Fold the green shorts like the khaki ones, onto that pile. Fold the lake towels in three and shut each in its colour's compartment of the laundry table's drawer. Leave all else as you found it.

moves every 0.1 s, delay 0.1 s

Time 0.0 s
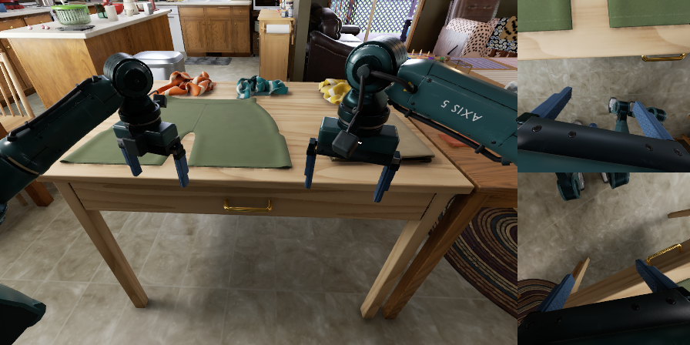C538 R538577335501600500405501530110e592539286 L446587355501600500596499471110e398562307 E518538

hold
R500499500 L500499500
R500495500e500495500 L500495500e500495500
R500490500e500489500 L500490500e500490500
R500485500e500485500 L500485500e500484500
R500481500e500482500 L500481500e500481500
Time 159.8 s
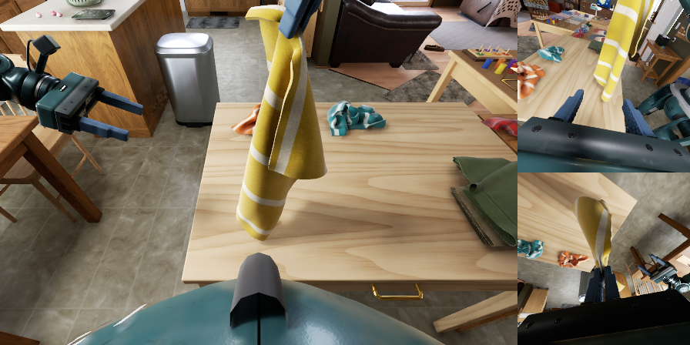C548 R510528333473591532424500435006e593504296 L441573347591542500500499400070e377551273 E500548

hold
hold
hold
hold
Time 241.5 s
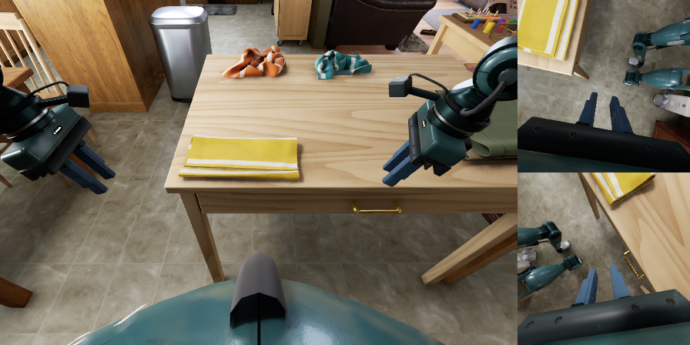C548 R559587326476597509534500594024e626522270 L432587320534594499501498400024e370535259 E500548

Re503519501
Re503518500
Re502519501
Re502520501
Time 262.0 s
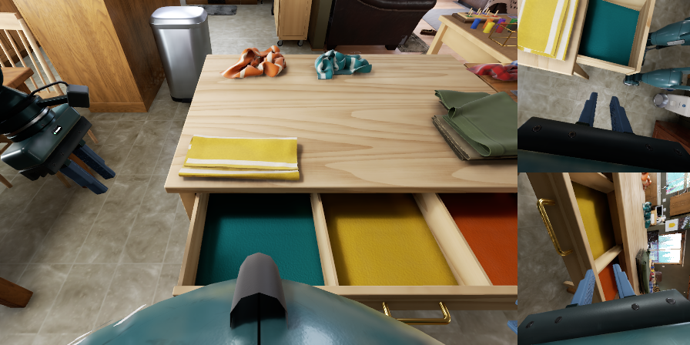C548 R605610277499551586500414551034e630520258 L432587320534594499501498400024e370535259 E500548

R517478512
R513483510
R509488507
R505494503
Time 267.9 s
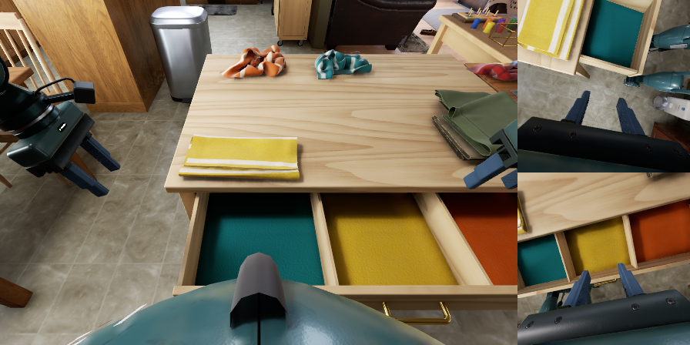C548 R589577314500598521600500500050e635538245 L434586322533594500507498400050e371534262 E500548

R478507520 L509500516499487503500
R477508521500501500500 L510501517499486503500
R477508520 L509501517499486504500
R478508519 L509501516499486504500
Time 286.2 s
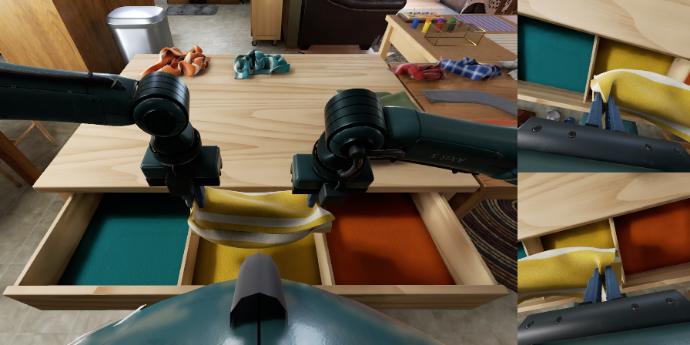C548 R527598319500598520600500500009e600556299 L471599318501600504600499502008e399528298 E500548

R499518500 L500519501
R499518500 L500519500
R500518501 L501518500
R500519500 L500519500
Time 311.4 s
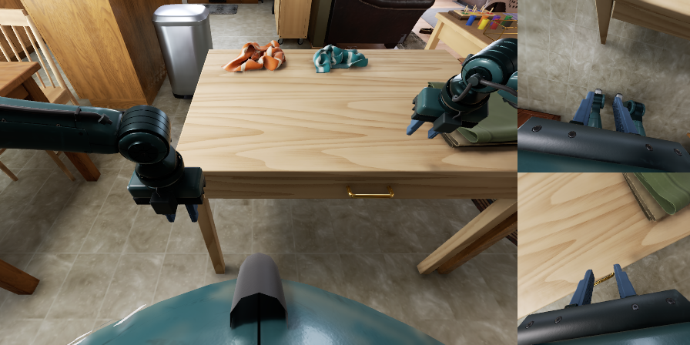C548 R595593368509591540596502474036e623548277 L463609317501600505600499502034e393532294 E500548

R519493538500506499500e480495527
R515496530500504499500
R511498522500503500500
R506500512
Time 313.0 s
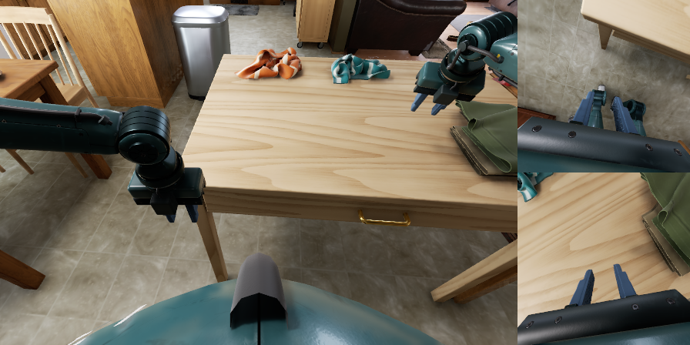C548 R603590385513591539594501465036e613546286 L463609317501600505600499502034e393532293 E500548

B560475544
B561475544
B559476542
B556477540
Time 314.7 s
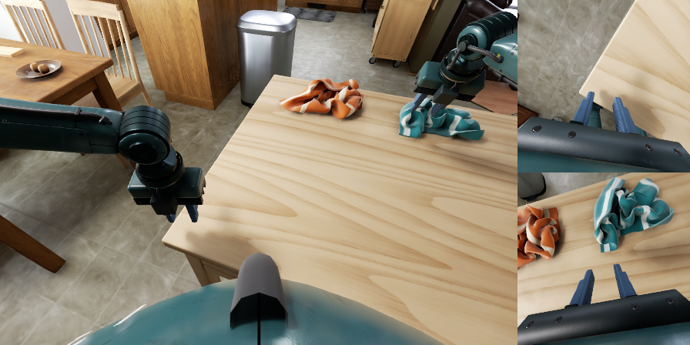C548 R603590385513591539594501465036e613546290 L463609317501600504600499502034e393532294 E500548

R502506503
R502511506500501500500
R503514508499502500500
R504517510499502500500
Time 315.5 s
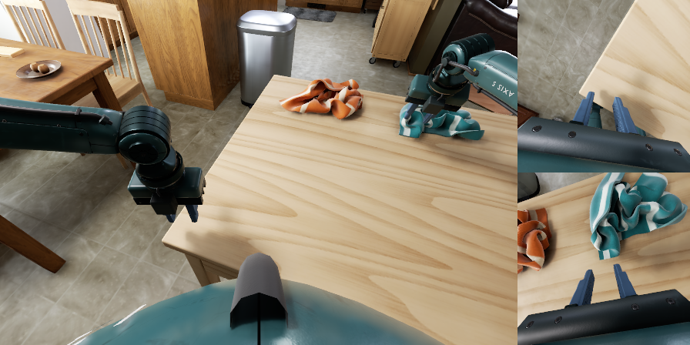C548 R606602391514592537592501462036e607550296 L463609317501600504600499502034e393532294 E500548

R506520511500502500500
R505517510500502500500
R504514509
R503511507500501500500
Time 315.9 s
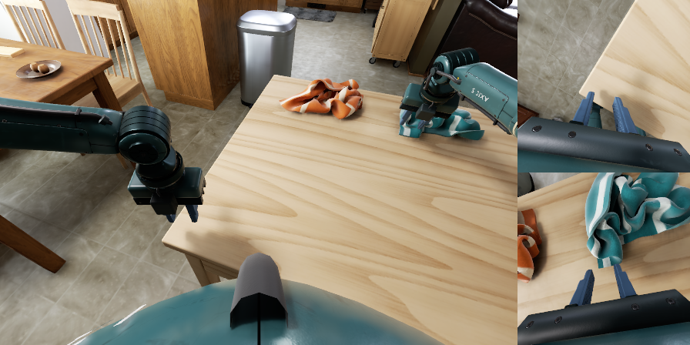C548 R608610396515592536591501459036e599552301 L463609317501600504600499502034e393532294 E500548

R502508504
R501504502
hold
hold
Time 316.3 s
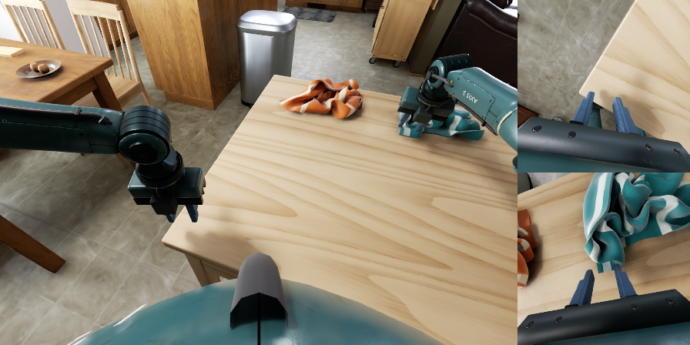C548 R609613397515592536591501458036e595553303 L463609317501600504600499502034e393532294 E500548

hold
R501503501502500499500
R501507503503500498500
R502509503504501498500
R502508503504501498500
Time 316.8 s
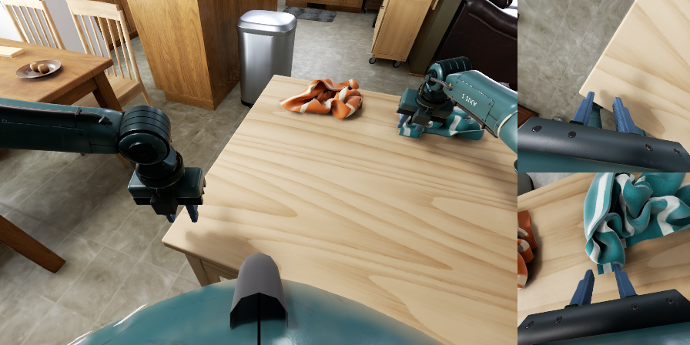C548 R609614398517591538591501458036e595554303 L463609317501600504600499502034e393532294 E500548

R502508503504500498500
R501508503504500498500
R501506502
hold
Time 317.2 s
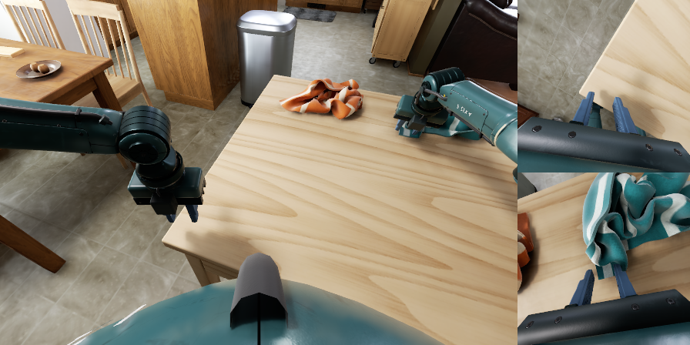C548 R609617399520588543591500458036e596557301 L463609317501600504600499502034e393532294 E500548

hold
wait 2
R501501500
R501502501
R501503502
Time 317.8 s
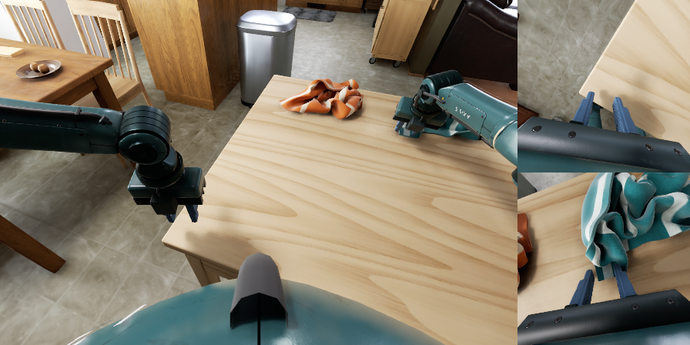C548 R610618400520588544591500458036e596557301 L463609317501600504600499502034e393532294 E500548

R500503502
R500502501
R500503501
hold
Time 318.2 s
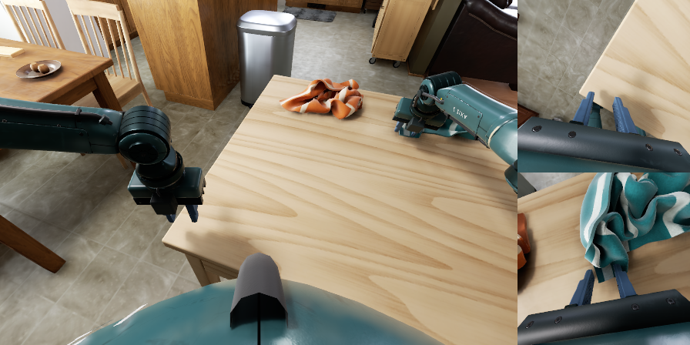C548 R610619400520588544591500458036e594557302 L463609317501600504600499502034e393532295 E500548

hold
R501503501
R501503501500500500495
R501503500
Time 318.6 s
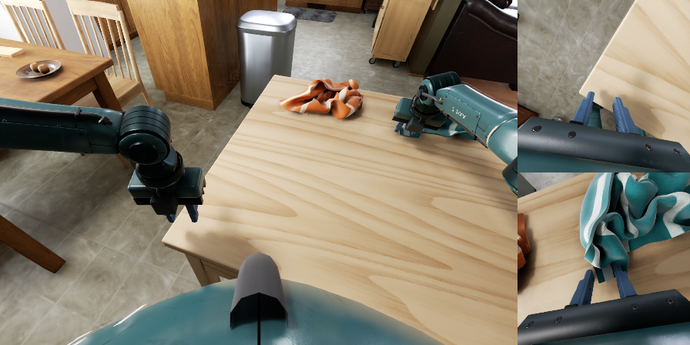C548 R610619401520588544591500458036e594557303 L463609317501600505600499502034e393532295 E500548

R501503499500500500492
R501504499
R502504499500500500493
hold
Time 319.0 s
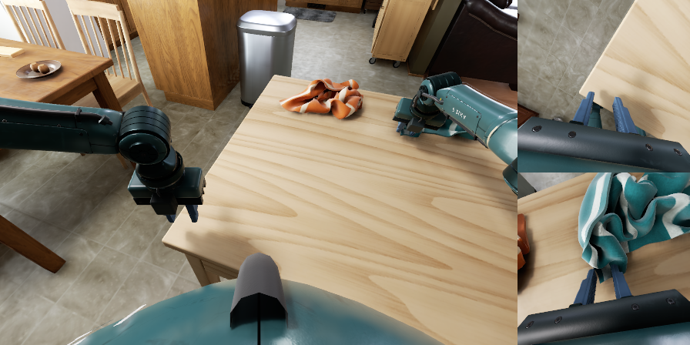C548 R610619401521587544591500458028e594557303 L463609317501600504600499502034e393532295 E500548

R502504499500500501496
R503504499
R503505499499500500495
R503505498499500500500
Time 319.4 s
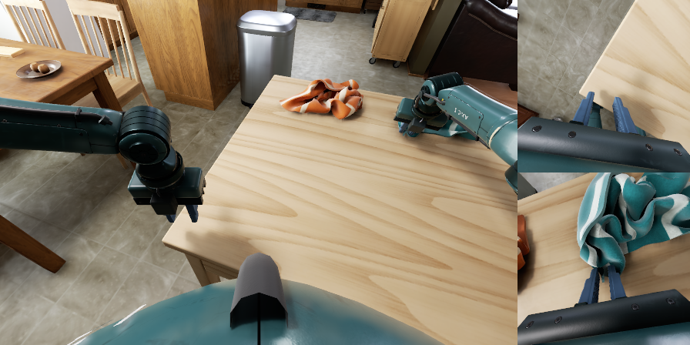C548 R611619401520587545591501458017e595557302 L463609317501600505600499502034e393532295 E500548

R501504498499500500497
R502505498
R502505499500500500497
R503505498
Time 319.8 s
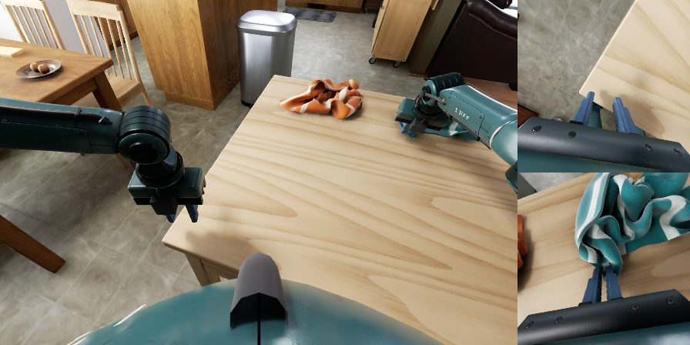C548 R612619400520587544591500458010e595557302 L463609317501600505600499502034e393532295 E500548

R502505498499500501500
hold
R503505498
hold
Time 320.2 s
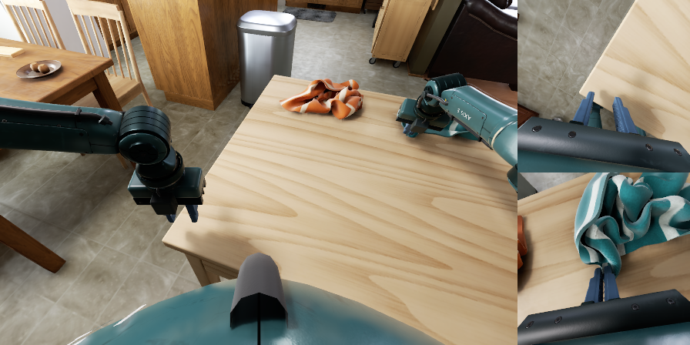C548 R612619400520587545591501458005e595558302 L463609317501600505600499502034e394532295 E500548

hold
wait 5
R502504498 L500499500
R502499498e499495500 L500494500e500494500
R502492499e498488501 L501487501e500486500
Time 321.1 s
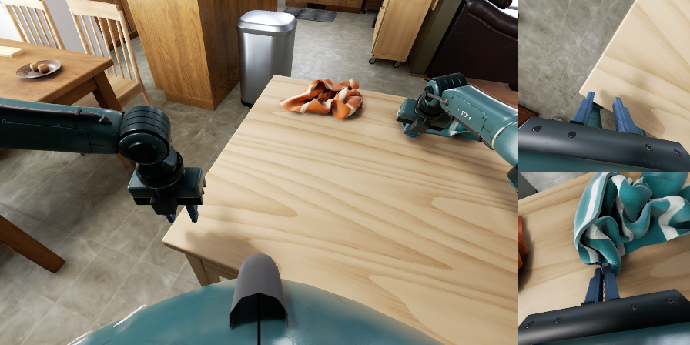C548 R612619400520587545591501458005e595557302 L463609317501600504600499502034e393532294 E500548

R501483500e500482500 L501480500e500481500
R500477500e503481499 L500477500e499481499
R500478500e502482499 L500479500e499482499
R500483500e500483499 L500484500e500484500
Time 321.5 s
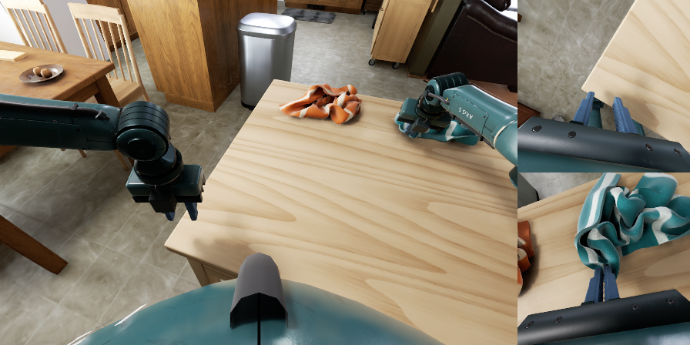C548 R613618400520588544591501458005e596557302 L463607317501600504600499502034e393531294 E500548

R500485500e499483500 L500485500e500483500
R500482500e500482500 L500482500e500482500
R500482500e500482499 L500482500e500482500
R500482500e500482500 L500483500e500482500
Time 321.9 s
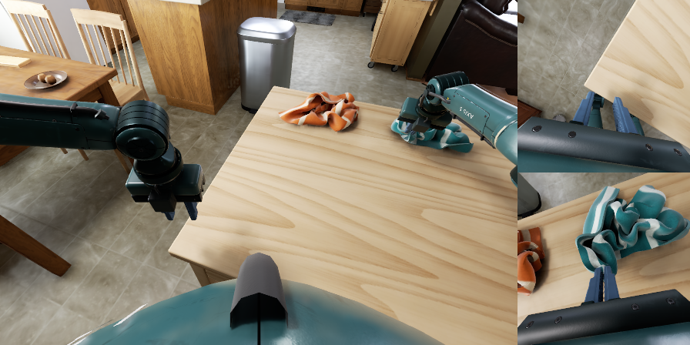C548 R613618400520588544591501458005e596557302 L463607317501600504600499502034e393531294 E500548

R500483500e499483500 L500484500e500483500
R500482500e500482500 L500482500e500482500
R500483500e500482500 L500482500e500482500
R500483500e500483500 L500483500e500483500
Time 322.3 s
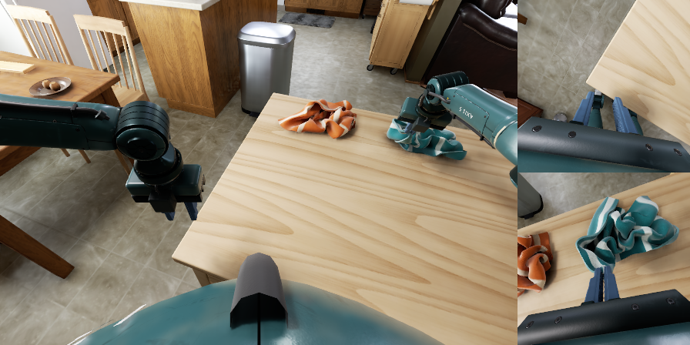C548 R613618400520588544591501458005e596557302 L463607317501600504600499502034e393531294 E500548

R500484500e500483500 L500484500e500484500
R500484500e500483500 L500484500e500484500
R501484500e500484500 L500484500e500484500
R500485500e499485500 L500485500e500484500
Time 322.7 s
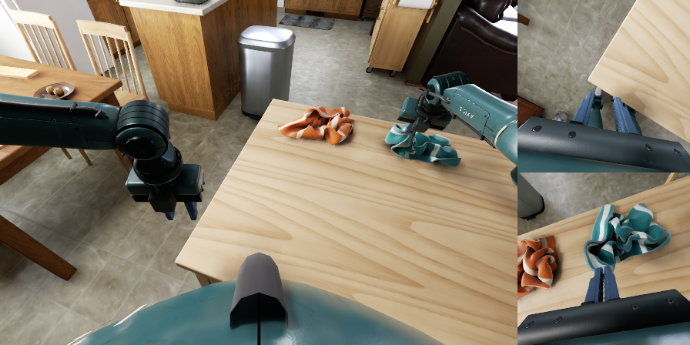C548 R613618400520588544591501458005e596557302 L463607317501600504600499502034e393531294 E500548

R500489500e497486500 L500489500e501486501
Re496492500 Le501492502
hold
hold
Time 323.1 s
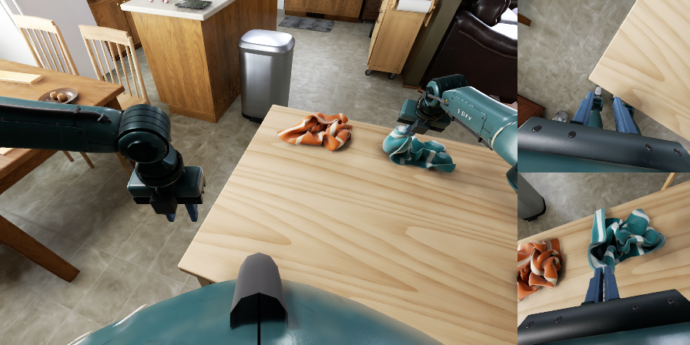C548 R613620400520588544591501458005e595558302 L463609317501600504600499502034e393532295 E500548

hold
hold
hold
hold
R498496498500498499500 L499499500501501499504
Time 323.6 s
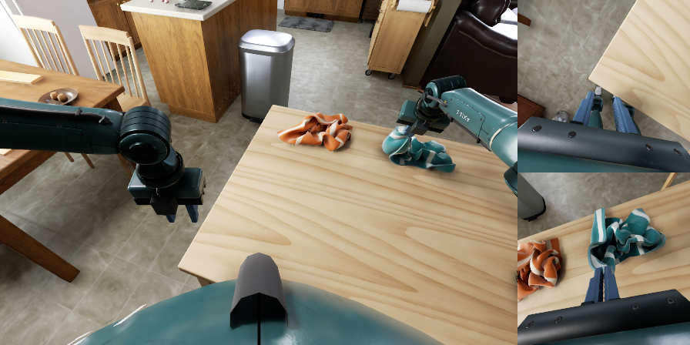C548 R613621400520588544591501458005e595558302 L463609317501600504600499502034e393532294 E500548

R495492497499495498500 L499498500
R492488495498491497500 L499497500502503498500
R489485494498488496500 L499497501503504497500
R487481491497486495500 L498496501504504496500
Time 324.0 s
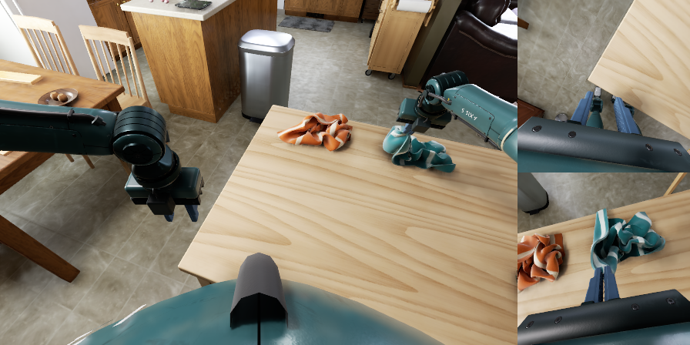C548 R610617398519588544594497467005e598557300 L462608317503600507600497498038e392532293 E500548

R485479490496484494500 L498495501505505496500
R485478490496484494500 L497495501505506496503
R485479490497484495500 L497495501505505496500
R485478491497483495500 L497495501504505496495
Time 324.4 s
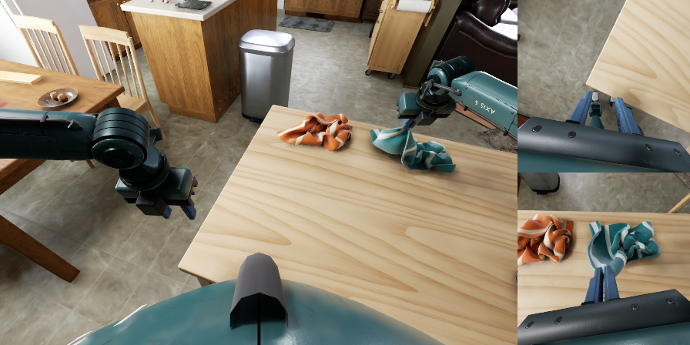C548 R604608394516588544599487490005e606553296 L461606317510599513599491490041e387532289 E500548

R485479490496483494500 L498495501504505496500
R484480490496483494500 L497495501505505496500
R483480491496483494500 L497495501505505496500
R485480491496484494500 L497495501504505496500
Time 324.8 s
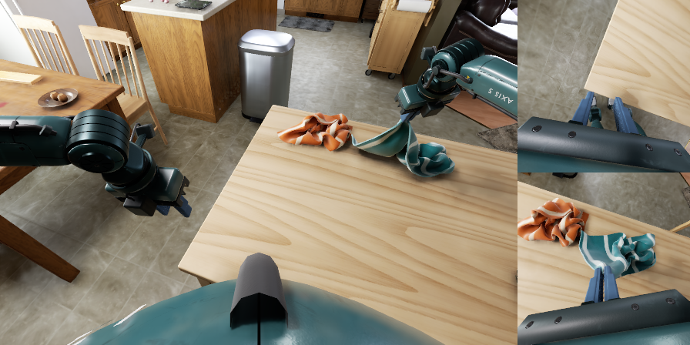C548 R597599390513589543596478516005e610549293 L460604317517597519597486482036e383533284 E500548

R486480491497484495500 L498495501504505496500
R485480491497483495500 L498495501505505496500
R485480491498483494500 L498495501505506496500
R485481490498483494500 L497496501504506496500
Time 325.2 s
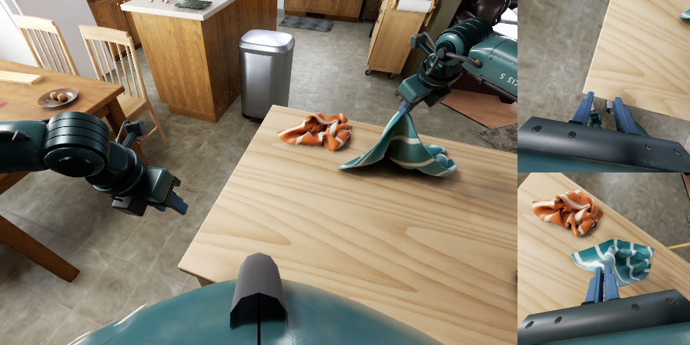C548 R591590386510590542587472540005e612545292 L459602318524594524595482474036e379534278 E500548

R485481490498483495500 L497496501504505496500
R484481491498483495500 L497495501505505496500
R484481490498484495500 L497495501505505496500
R485482490498484494500 L497495501504505496500
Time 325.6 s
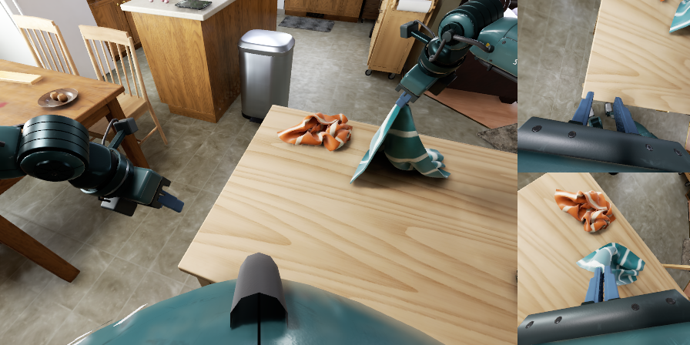C548 R584582381507590542572466561005e613542291 L458600318532591528591479465036e375535272 E500548

R485482490498483494500 L498495502504505496500
R485482490498483495500 L498495502505505496500
R485482490498483495500 L497495501505505496500
R484482490498483494500 L497495500504505496500
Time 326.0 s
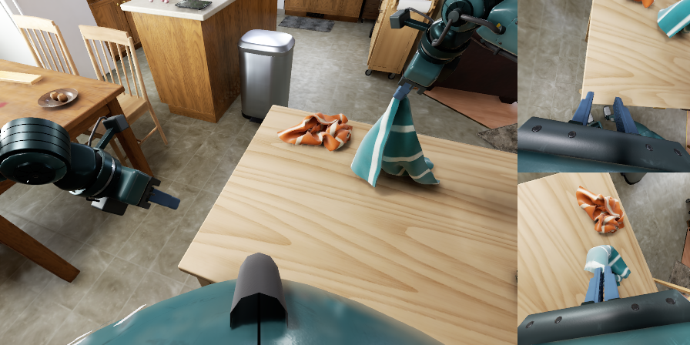C548 R578574377504591541551463577005e614539290 L457598319539586531587476456036e372536266 E500548

R483482490498483494500 L498496500504506496500
R485483491499483495500 L498496501505506496500
R485483490499483495500 L497495501505505495500
R486483490500483495500 L497495501504505495500
